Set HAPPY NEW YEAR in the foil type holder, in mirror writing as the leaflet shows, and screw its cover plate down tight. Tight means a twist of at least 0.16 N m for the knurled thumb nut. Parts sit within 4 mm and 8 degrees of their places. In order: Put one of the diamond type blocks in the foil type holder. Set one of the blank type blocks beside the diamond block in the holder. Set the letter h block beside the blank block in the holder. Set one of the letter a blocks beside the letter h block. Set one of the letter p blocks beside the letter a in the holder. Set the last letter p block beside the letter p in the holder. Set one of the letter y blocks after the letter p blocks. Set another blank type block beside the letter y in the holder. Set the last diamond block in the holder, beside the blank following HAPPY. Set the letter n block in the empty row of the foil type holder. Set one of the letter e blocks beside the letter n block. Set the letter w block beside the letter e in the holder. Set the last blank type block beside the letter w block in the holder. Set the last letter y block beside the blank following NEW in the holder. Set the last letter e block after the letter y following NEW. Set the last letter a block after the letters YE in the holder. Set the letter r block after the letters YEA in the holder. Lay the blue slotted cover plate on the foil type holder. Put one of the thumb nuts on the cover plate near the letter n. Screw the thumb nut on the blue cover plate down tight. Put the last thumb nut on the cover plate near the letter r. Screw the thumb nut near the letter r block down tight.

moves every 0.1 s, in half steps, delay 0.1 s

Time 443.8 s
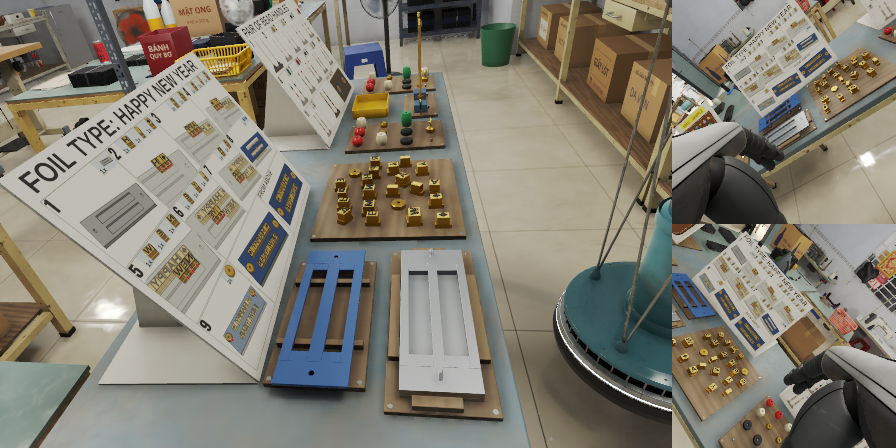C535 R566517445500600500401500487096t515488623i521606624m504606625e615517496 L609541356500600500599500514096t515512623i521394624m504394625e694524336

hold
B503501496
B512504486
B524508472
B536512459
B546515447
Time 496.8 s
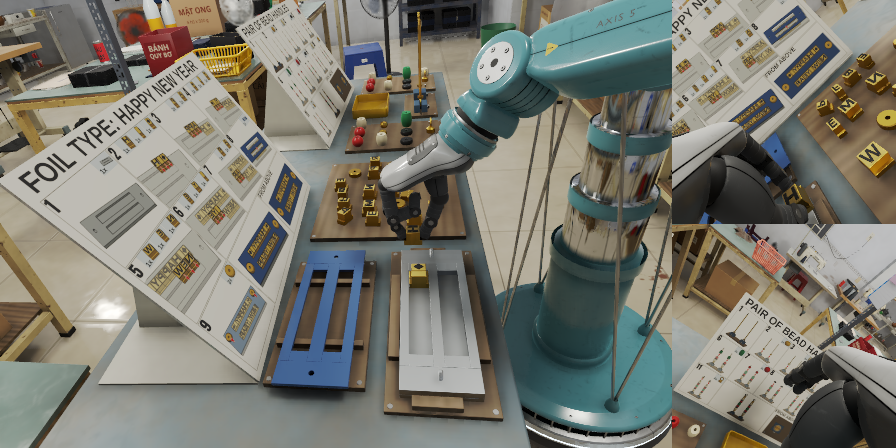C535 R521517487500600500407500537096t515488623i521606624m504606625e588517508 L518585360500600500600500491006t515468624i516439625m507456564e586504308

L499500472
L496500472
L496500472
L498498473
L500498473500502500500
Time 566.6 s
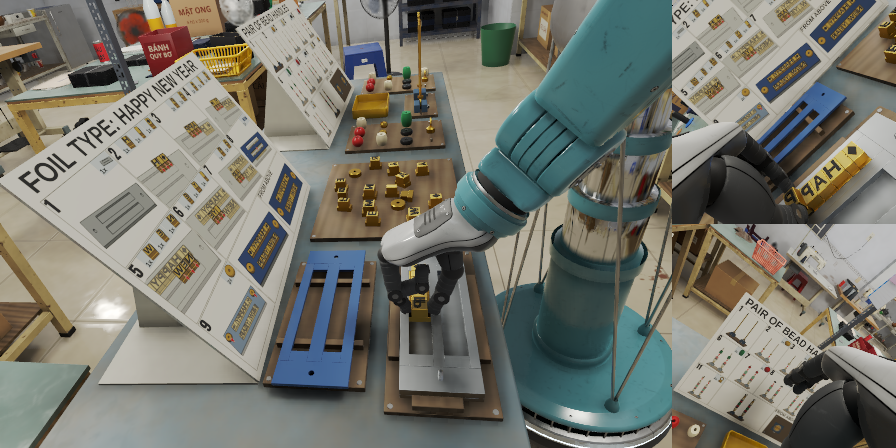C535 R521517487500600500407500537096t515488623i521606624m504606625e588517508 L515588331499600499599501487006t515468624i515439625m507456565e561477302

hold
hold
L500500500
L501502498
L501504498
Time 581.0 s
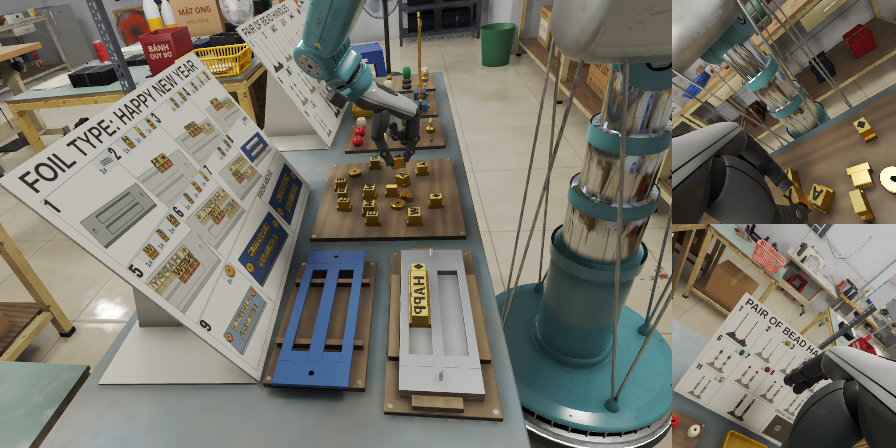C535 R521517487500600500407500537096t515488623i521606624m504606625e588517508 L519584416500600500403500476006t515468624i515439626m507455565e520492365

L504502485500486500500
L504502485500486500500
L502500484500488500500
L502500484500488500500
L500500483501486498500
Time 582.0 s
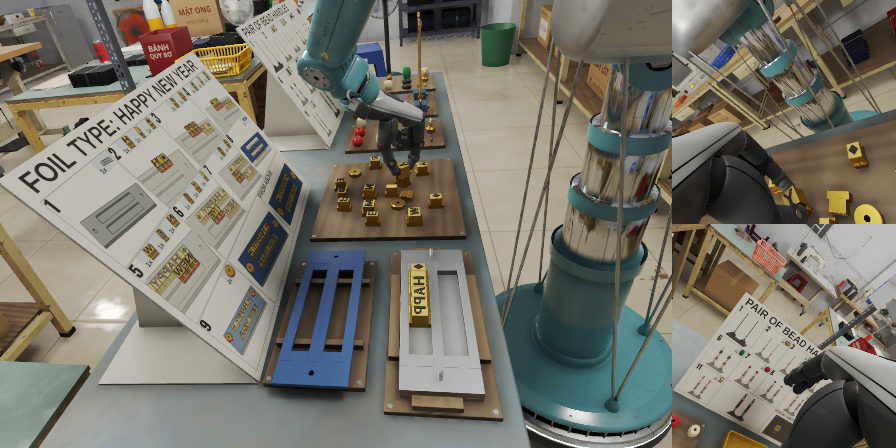C535 R521517487500600500407500537096t515488623i521606624m504606625e588517508 L520585408500600500412501452006t515468624i515439626m507455565e522491351

L504498485500488500500e502490481
L504500485500488500500
L501500486500486500500
L500500483500486500500
L500500483500486500500
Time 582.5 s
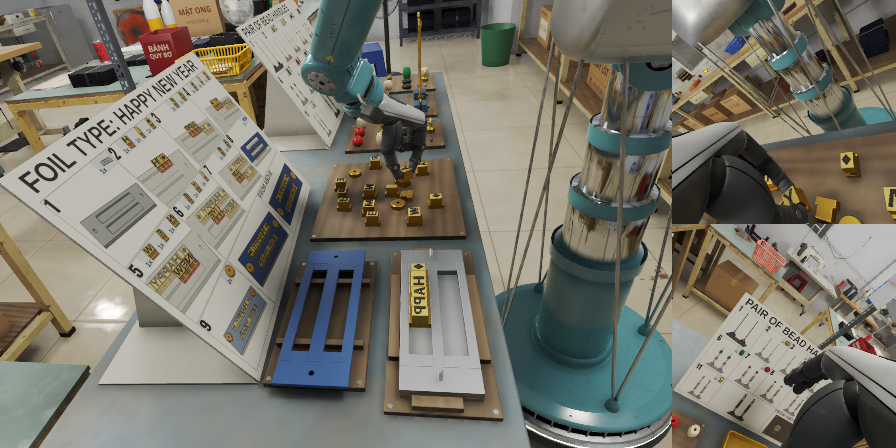C535 R521517487500600500407500537096t515488623i521606624m504606625e588517508 L520584404500600500419500442006t515468624i515439626m507455565e523489345

L502502484500486500500
L504502485500486500500
L504500485500486500500
L502498484500486500500
L501500486500488500500
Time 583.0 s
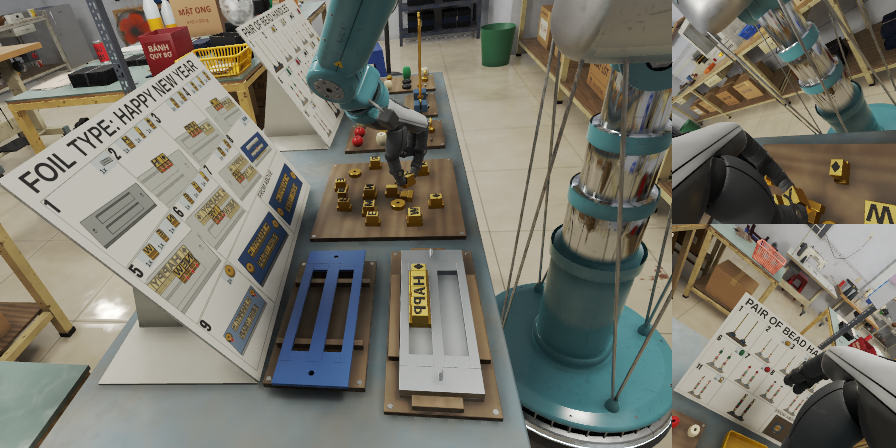C535 R521517487500600500407500537096t515488623i521606624m504606625e588517508 L521585400500600500427500432006t515468624i515439626m507455565e525488339

L501500488500490500500
L502500491500490500500
L500500493500492500500
L499500494
hold
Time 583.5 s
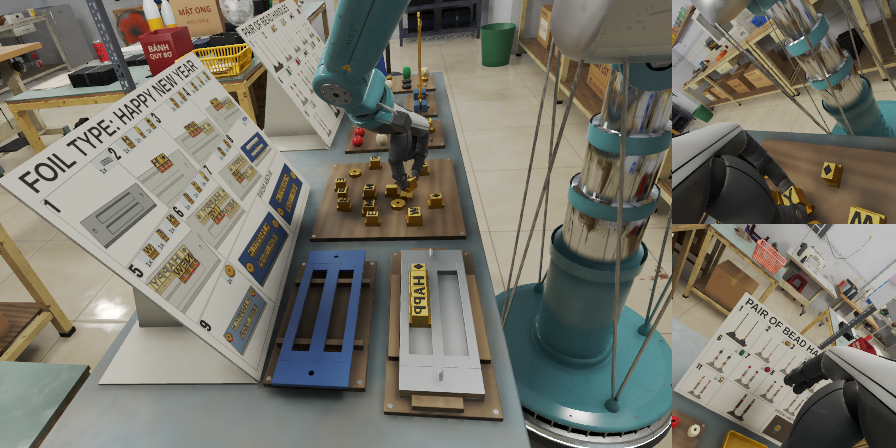C535 R521517487500600500407500537096t515488623i521606624m504606625e588517508 L521585397500600500433500426006t515468624i515439626m507455565e527488336

L500500500
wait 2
L500500500500498500500
L500498497500496500500
L499498494500494500500
L499498492500492500500
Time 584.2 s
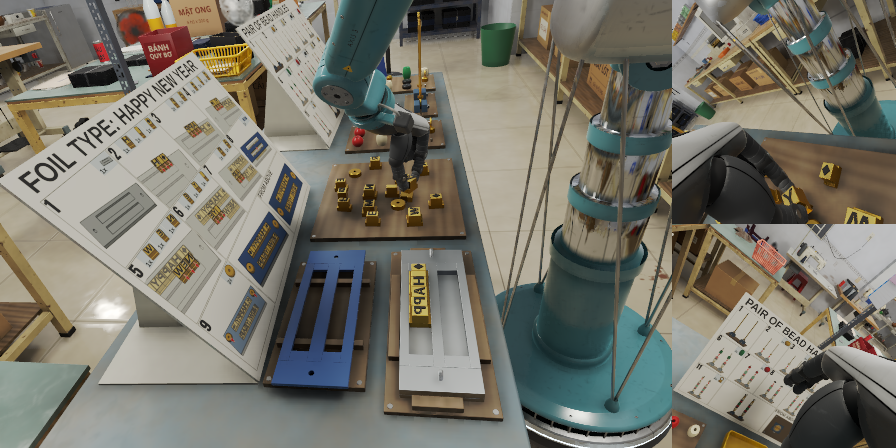C535 R521517487500600500407500537096t515488623i521606624m504606625e588517508 L521585396500600500435500424006t515468624i515439626m507455565e527488336

L500500487500488500500
L502500484500486500500
L502500484500486500500
L502498484500488500500
L501498486500488500500
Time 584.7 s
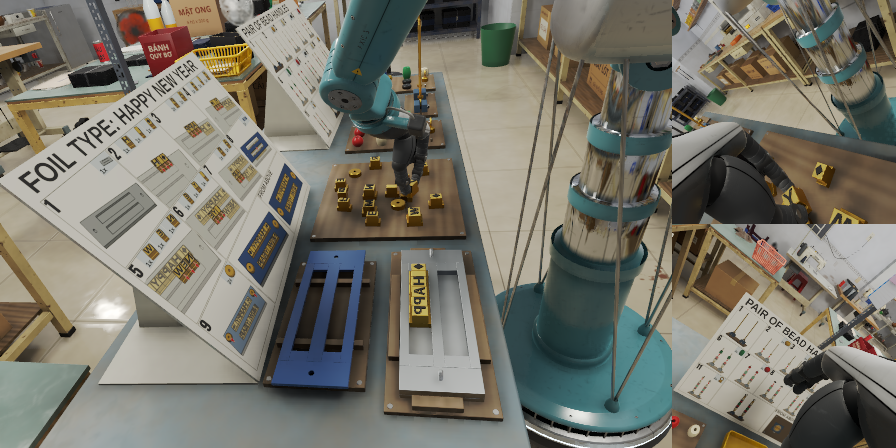C535 R521517487500600500407500537096t515488623i521606624m504606625e588517508 L521584393500600500443500418006t515468624i515439626m507455565e529487331

L499498484500486500500
L499500484500486500500
L499500484500486500500e508490486
L501500486500486500500e507490488
L499500484500486500500
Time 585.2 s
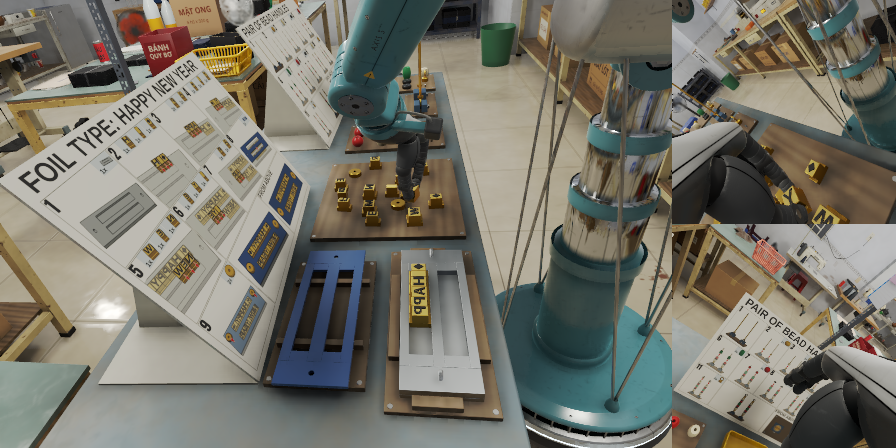C535 R521517487500600500407500537096t515488623i521606624m504606625e588517508 L521584389500600500454500411006t515468624i515439626m507455565e532485327

L502500484500486500500
L501500486500488500500
L501500486500488500500
L500500487500486500500
L498500486500486500500
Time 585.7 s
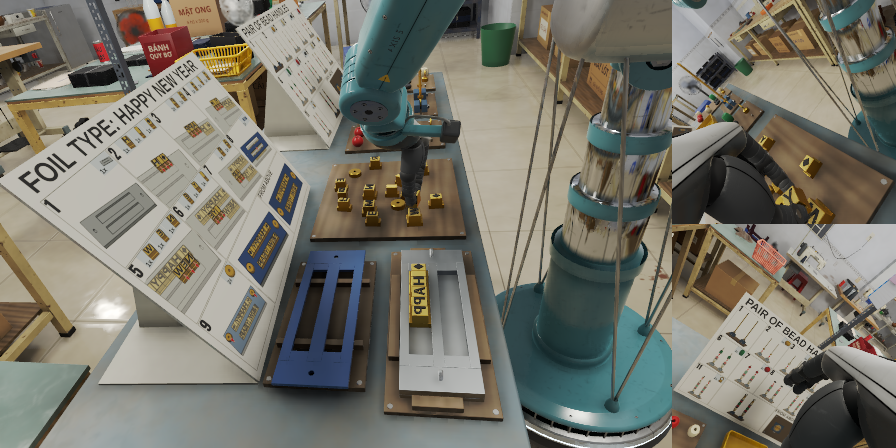C535 R521517487500600500407500537096t515488623i521606624m504606625e588517508 L521584384500600500467500406006t515468624i515439626m507455565e535484322

L499500484500486500500
L499500484502486501500
L499500482500486500500
L500500483500486500500
L501498486500486500500
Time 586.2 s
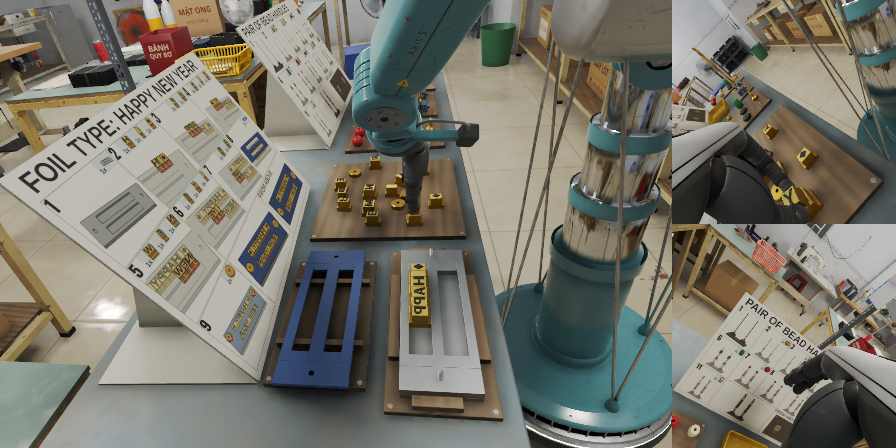C535 R521517487500600500407500537096t515488623i521606624m504606625e588517508 L521584380500600500479500402006t515468624i515439626m507455565e538482319

L501500486500486500500
L501502486500488500500
L501502486500488500500
L498500486500486500500
L498500486500486500500
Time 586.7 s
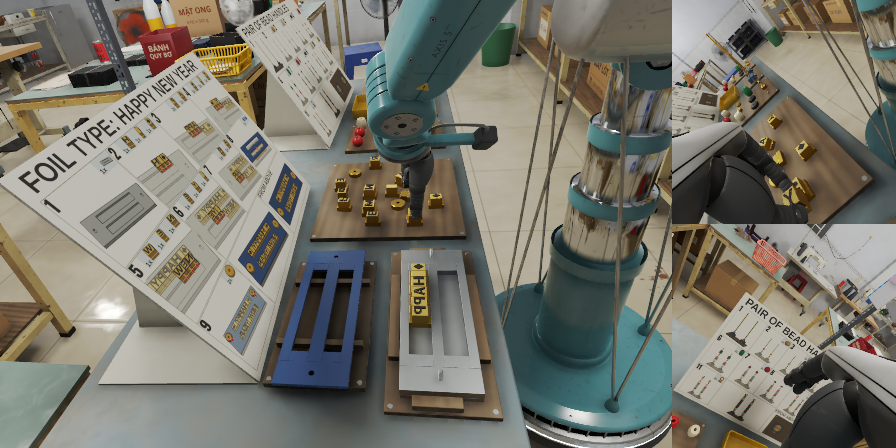C535 R521517487500600500407500537096t515488623i521606624m504606625e588517508 L521585377500600500490500401006t515468624i515439626m507455565e541482316

L499500484500486500500
L499498484500486500500
L499498484500486500500
L500500483500486500500
L502500484500486500500
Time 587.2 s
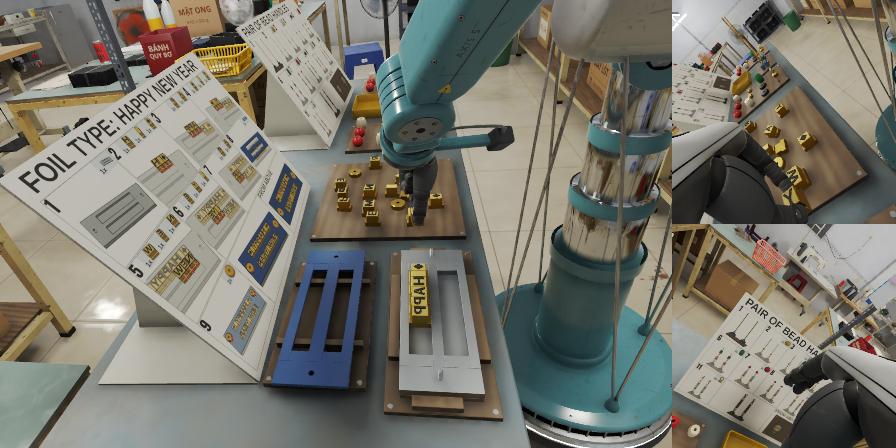C535 R521517487500600500407500537096t515488623i521606624m504606625e588517508 L521584372500600500505500400006t515468624i515439626m507455565e544480313

L501498486500488500500
L498498486500488500500
L498500486500486500500
L499502484500486500500
L499500484500486500500
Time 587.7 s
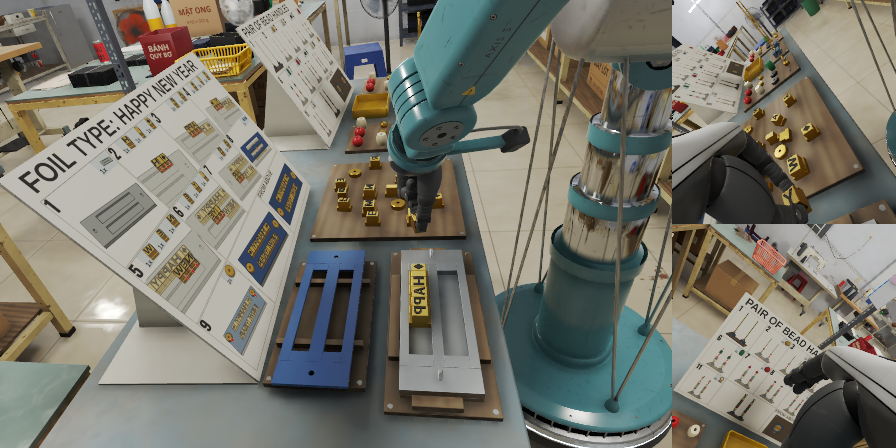C535 R521517487500600500407500537096t515488623i521606624m504606625e588517508 L521584368500600500517500401006t515468624i515439626m507455565e547479310

L498500486500486500500t502493498m500500499
L498500486502486501500
L499500484502486501500
L499500482500486500500
L498498483500488500500
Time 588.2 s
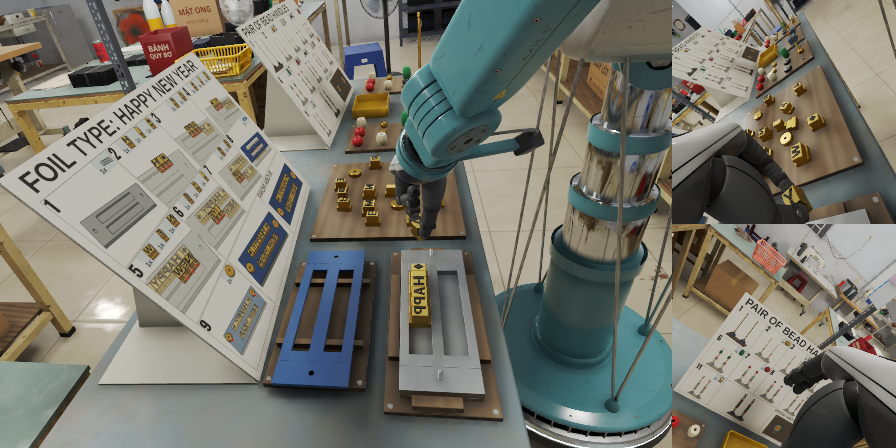C535 R521517487500600500407500537096t515488623i521606624m504606625e588517508 L520584364500600501530501404006t516468624i515439626m507455564e551478308

L496498485500488500500
L498500486500486500500
L500500487500488500500
L500500490500492500500
L499500494500494500500
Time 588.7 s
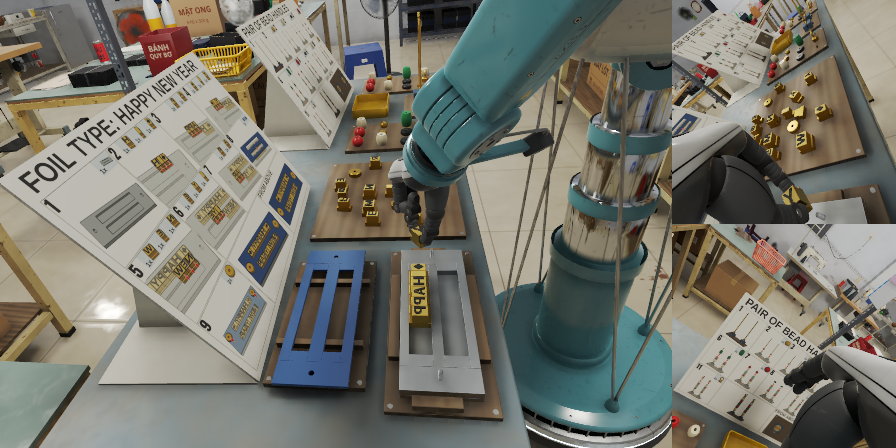C535 R521517487500600500407500537096t515488623i521606624m504606625e588517508 L520584360500600501539501408006t516468624i515439626m507455564e553478306

L500500497
L501500498500498500500
hold
Lt499494499
hold
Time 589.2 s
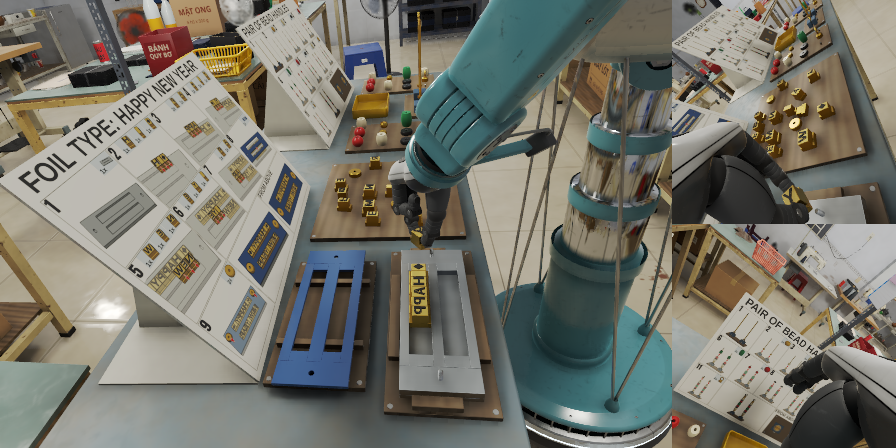C535 R521517487500600500407500537096t515488623i521606624m504606625e588517508 L520584360500600501541500409006t516468624i515439626m507455564e553478306

hold
L501500498500498500500t501493498
L500500497500496500500
L499500494500494500500
L497500490500492500500
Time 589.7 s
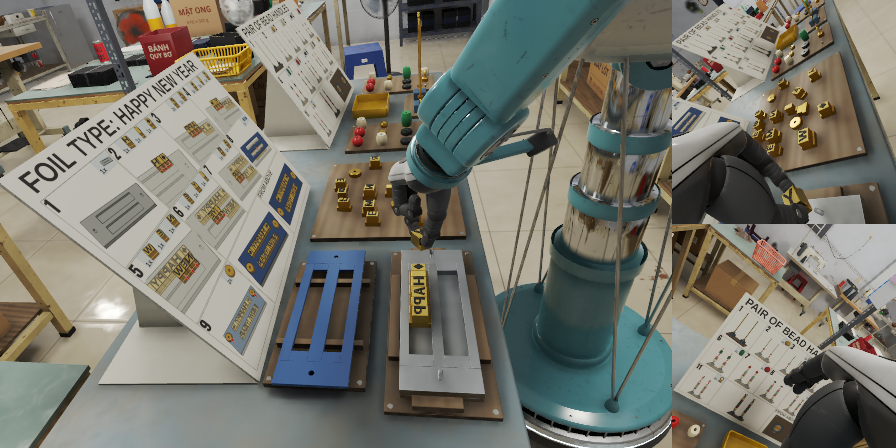C535 R521517487500600500407500537096t515488623i521606624m504606625e588517508 L520584359500600501544501410006t516468624i515440626m507455564e554478306

L498500489500490500500
L498500486500488500500
L499500484500486500500
L499500482499486502500
L499500484499486502500
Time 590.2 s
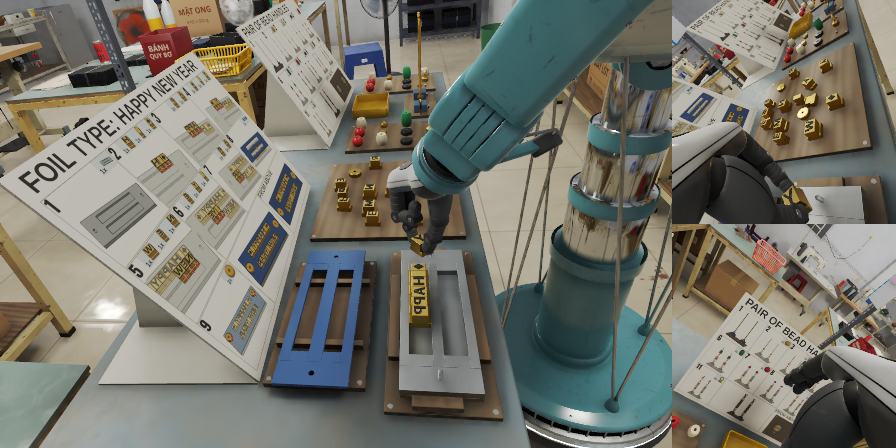C535 R521517487500600500407500537096t515488623i521606624m504606625e588517508 L519584356500600501553500415006t516468624i515440626m507455564e557478304

L498500486500486500500
L498500486500486500500
L496498485500486500500
L498498486500486500500
L498500486500486500500
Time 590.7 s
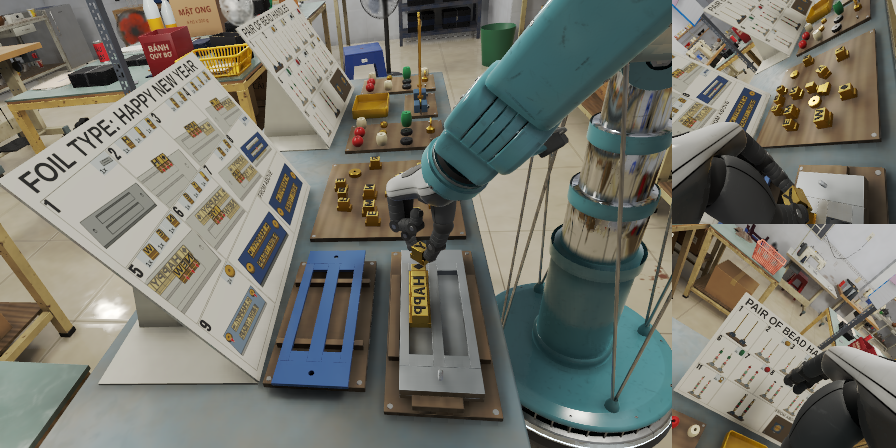C535 R521517487500600500407500537096t515488623i521606624m504606625e588517508 L519584352500600500563500422006t516468624i515440626m507455564e561478302

L499500484500488500500
L498500483500488500500
L498500483500486500500
L498500486499486502500
L498500486499486502500
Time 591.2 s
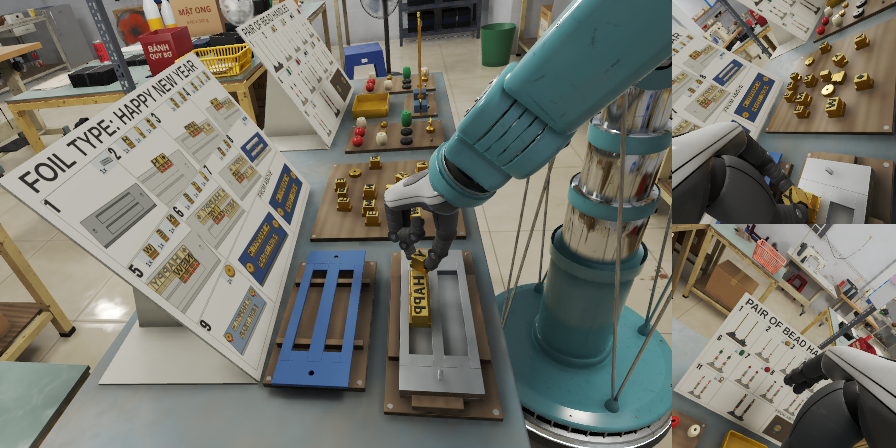C535 R521517487500600500407500537096t515488623i521606624m504606625e588517508 L518584347500600500573500432006t516468624i515440626m507455564e566478301

L498500486500486500500e504498498
L498500486500486500500e501496498
L496500485500486500500e504498498
L499500484500486500500e507498498
L498500483500486500500
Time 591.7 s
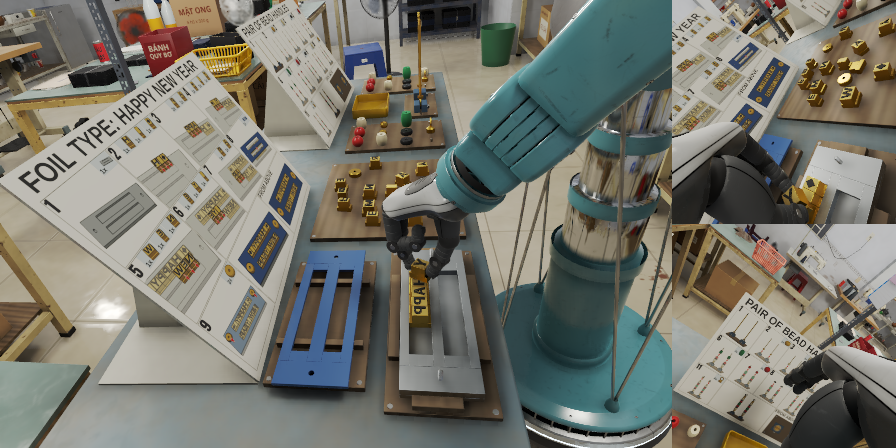C535 R521517487500600500407500537096t515488623i521606624m504606625e588517508 L518584343500600500581500442006t516468624i515440626m507455564e567478300

L496500485500486500500
L498502486500486500500
L496500485500488500500
L498500483500488500500e498496499
L498500486500486500500e494494501
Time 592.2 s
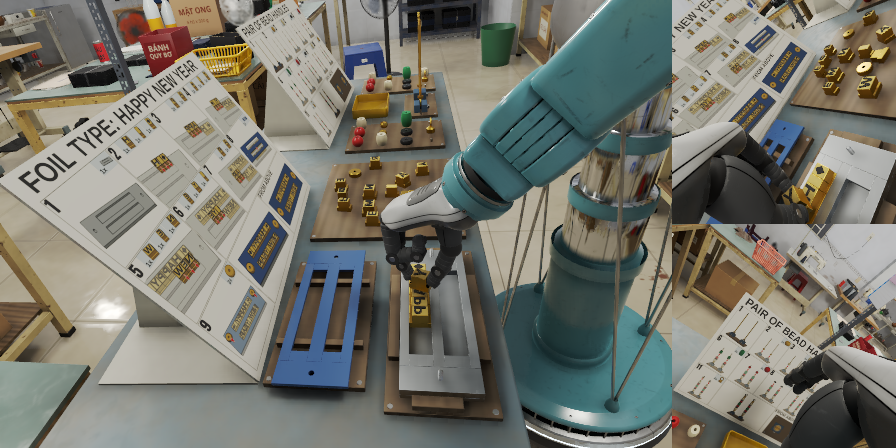C535 R521517487500600500407500537096t515488623i521606624m504606625e588517508 L517584339500600500587500451006t516468624i515440626m507455564e569478300

L500502487500486500500e494494501
L498500486500486500500e497496500
L499502484500486500500t499493498e498496499
L498500486500486500500
L496500485500486500500
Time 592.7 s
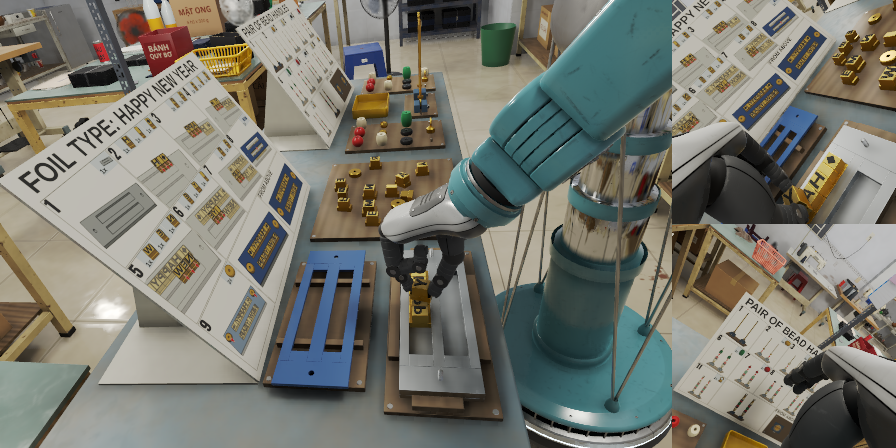C535 R521517487500600500407500537096t515488623i521606624m504606625e588517508 L517585335500600501593501463006t515468624i515440626m507455564e568477300

L498500483500486500500
L498500483497488500500e492492501
L498500486498488499500e486490502
L495498486500486500500e486492502
L498500486500486500500e490494503
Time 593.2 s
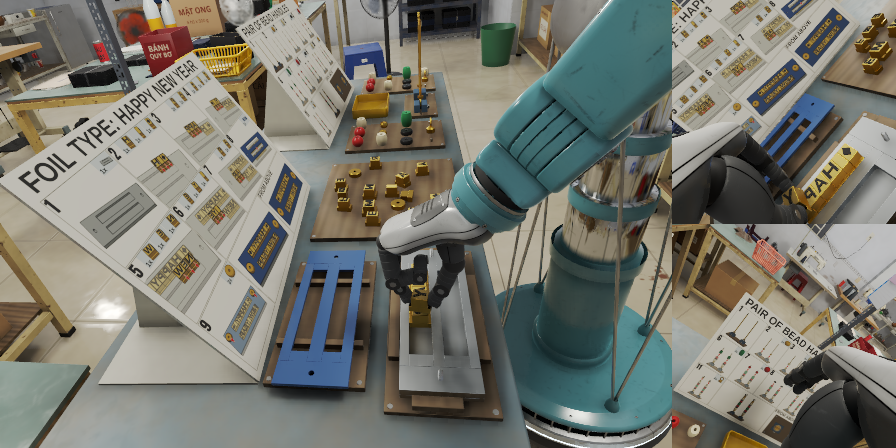C535 R521517487500600500407500537096t515488623i521606624m504606625e588518508 L516585331500600500597500476006t514468624i515440626m507455564e566475300

L498500486500486500500e490494503
L496498485500486500500e492494501
L498500486500488500500t501493498e492496501
L498504489499490502500e496500502
L499506492499492502500
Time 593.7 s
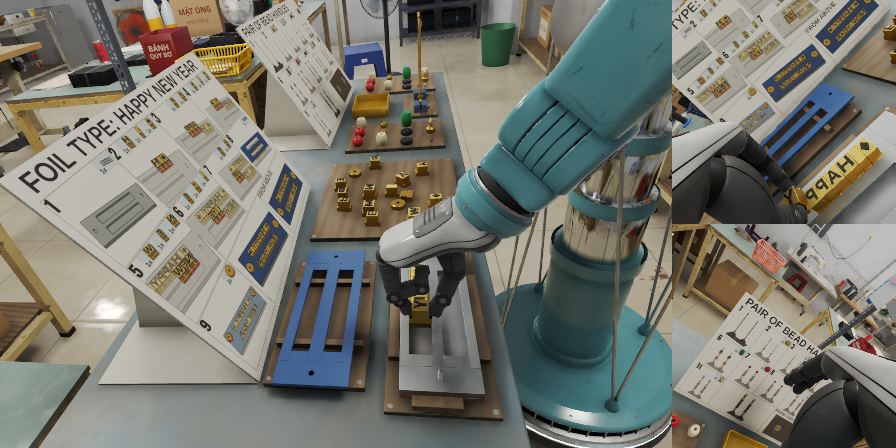C535 R521517487500600500407500537096t515488623i521606624m504606625e588518508 L515585327500600500599500487006t515468624i515440626m507455564e564474300

L499508494500494500500
L501510496
L498508499
L499506502
hold
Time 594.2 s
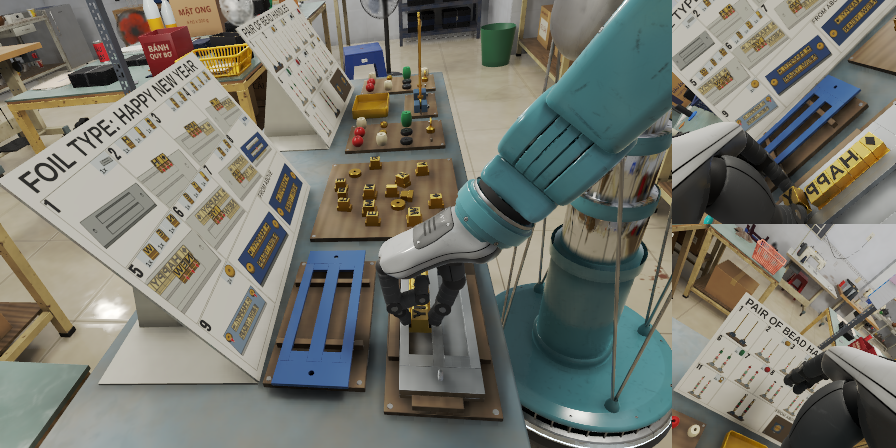C535 R521517487500600500407500537096t515488623i521606624m504606625e588518508 L515587327500600500599500490006t515468624i515440626m507455564e566476300

L500502500
L500502500
hold
Lt502493498
hold
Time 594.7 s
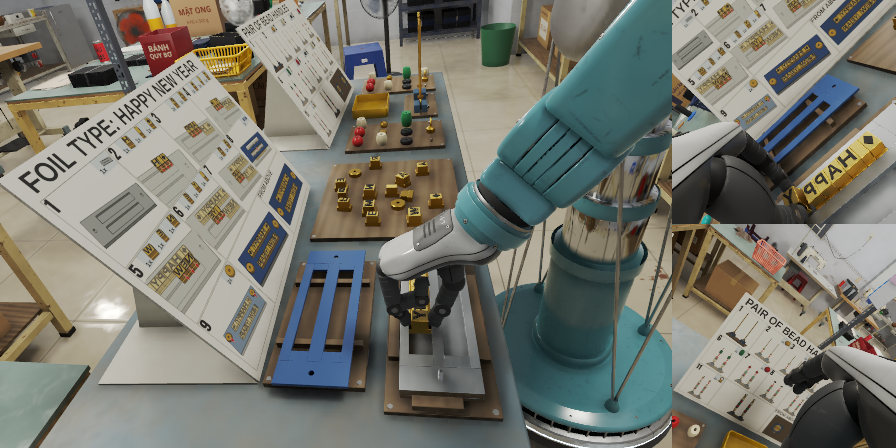C535 R521517487500600500407500537096t515488623i521606624m504606625e588518508 L515588327500600500599500490006t515468624i515440626m507455564e567477300

hold
hold
hold
L500502503502500501500
L500504503
hold
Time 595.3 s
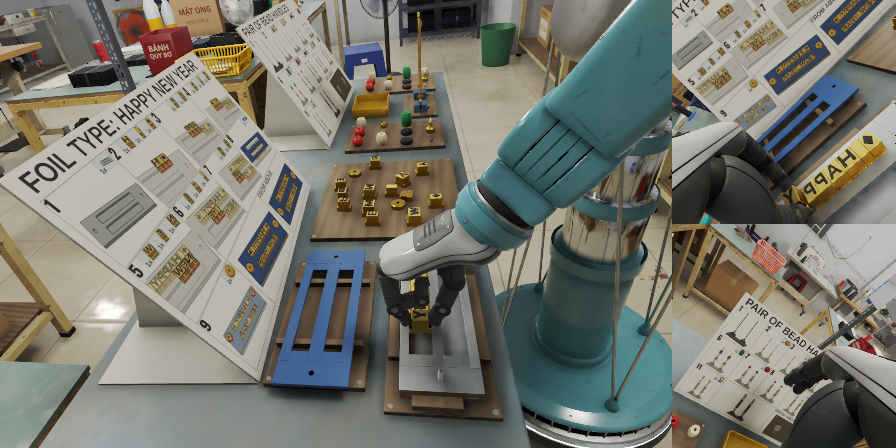C535 R521517487500600500407500537096t515488623i521606624m504606625e588518508 L515588327499600500599501490006t516468624i515440626m507455564e567478300

hold
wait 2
L500502500
L500504500
L499504502
L499504502
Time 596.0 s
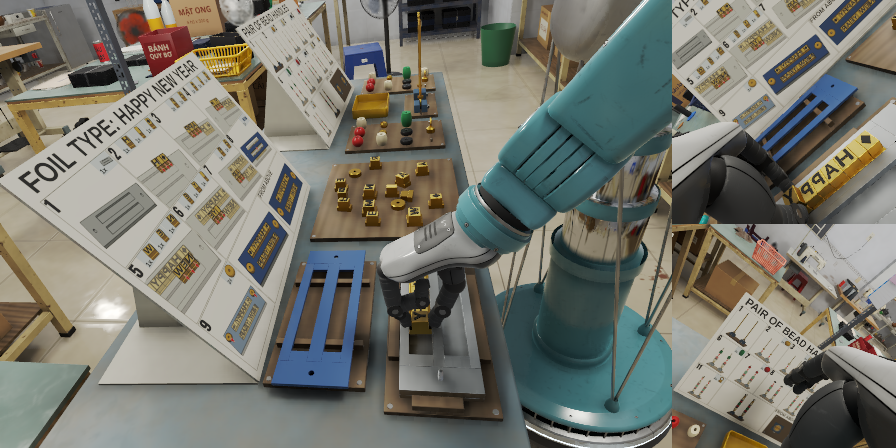C535 R521517487500600500407500537096t515488623i521606624m504606625e588518508 L515589327499600501599501490006t516468624i515440626m507455564e568479300

L499504502
L500504500
L500504500
hold
hold
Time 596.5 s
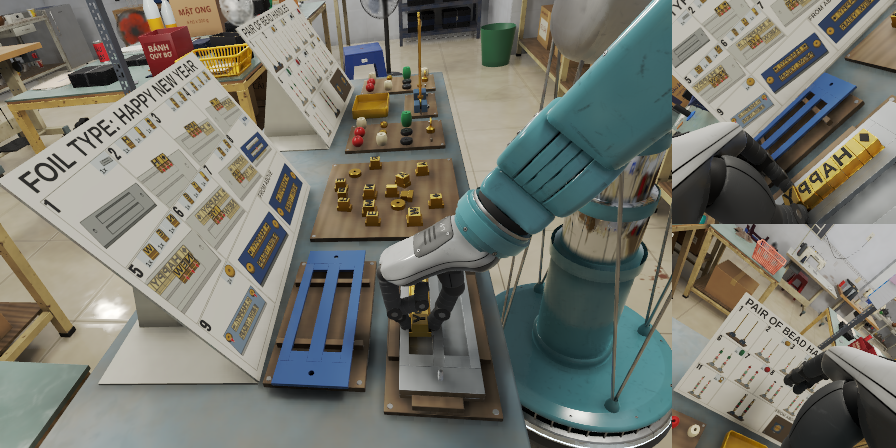C535 R521517487500600500407500537096t515488623i521606624m504606625e588518508 L515590327499600501599501490006t515468624i515440626m507455564e569481300

hold
Lt500497499i500504499
Lt500501500i500501500
Li500499500
Lt500501500i500498500
Lt500502500i500497500
Lt500503500i499497500
hold
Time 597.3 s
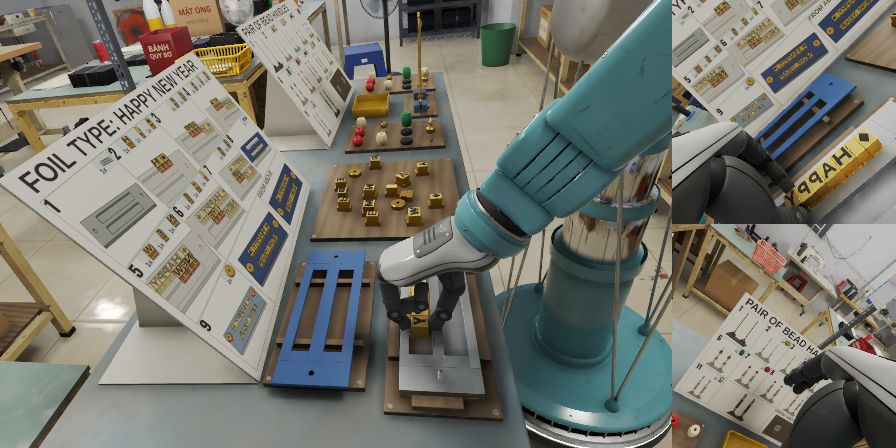C535 R521517487500600500407500537096t515488623i521606624m504606625e588518508 L515590327499600501599501490010t515471624i515437626m507455564e569481300

Lt501500500i500498500m500500502
Lt500499500
hold
Lm500502505
Lm500501504
hold
